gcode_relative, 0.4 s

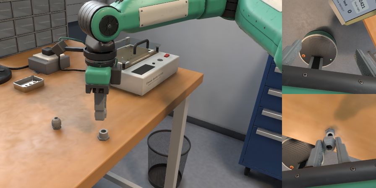R 386 -548 78, 0 -1 -100, -24 -97 1, 26. L 574 -63 281, 0 0 -100, 0 -100 0, 110. Camera 444 3 403, -24 -86 -45, -97 24 6

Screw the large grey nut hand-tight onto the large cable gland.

T1 G91 G1 X-4.0 Y-1.2 Z-2.8 A0.1 B0.0 C5.6 S1.2
